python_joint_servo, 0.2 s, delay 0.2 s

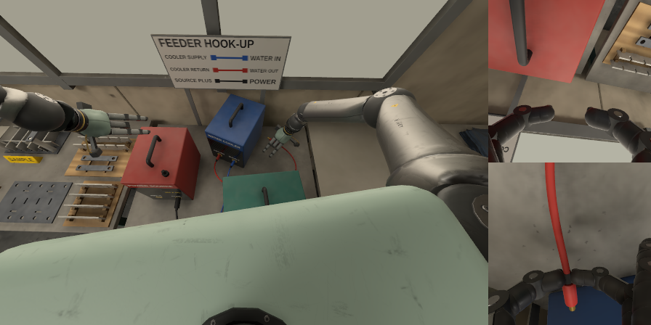R joints 71 34 -122 62 -29 11 -10, 601 -263 47, 15 26 -95, -73 68 7, 3, tips 0 -13 129, 23 84 143, 0 8 131, -23 84 143. L joints 94 78 -92 124 -69 -19 42, 533 372 388, 49 0 -87, 0 100 0, 30, tips 0 25 129, 23 -103 129, 0 -23 130, -23 -102 129. Torso joints 939. Base. Camera 118 -9 844, 44 -7 -90, -15 -99 0
right.servo_j([1.244, 0.591, -2.128, 1.082, -0.510, 0.196, -0.174])
right.gripper.move(0.003)
right.move_thumb(0.000, -0.013, 0.129)
right.move_index(0.023, 0.084, 0.143)
right.move_middle(0.000, 0.008, 0.131)
right.move_ring(-0.023, 0.084, 0.143)
left.servo_j([1.632, 1.366, -1.602, 2.158, -1.206, -0.334, 0.730])
left.gripper.move(0.030)
left.move_thumb(0.000, 0.025, 0.129)
left.move_index(0.023, -0.103, 0.129)
left.move_middle(0.000, -0.023, 0.130)
left.move_ring(-0.023, -0.102, 0.129)
torso.move(0.939)
base.move(0.000, 0.000, 0.000)

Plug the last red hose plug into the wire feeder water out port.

right.servo_j([1.394, 0.760, -2.115, 1.384, -0.559, 0.098, -0.124])
right.gripper.move(0.000)
right.move_thumb(0.000, -0.005, 0.124)
right.move_index(0.023, 0.088, 0.140)
right.move_middle(0.000, -0.006, 0.122)
right.move_ring(-0.023, 0.088, 0.141)
left.servo_j([1.632, 1.366, -1.602, 2.159, -1.205, -0.336, 0.729])
left.move_middle(0.000, -0.023, 0.131)
